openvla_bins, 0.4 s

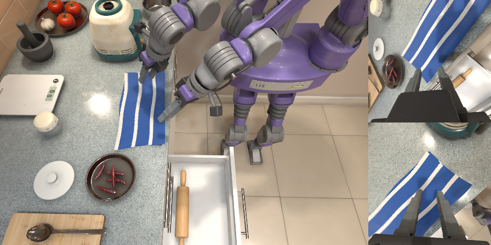R -122 -148 780, -34 34 88, 75 -46 47, 29. L -50 -19 696, -59 50 64, 58 -29 76, 33. Camera 1090, -2 -51 -86

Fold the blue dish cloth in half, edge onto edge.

110 141 121 126 129 70 94 124 116 136 156 116 89 106
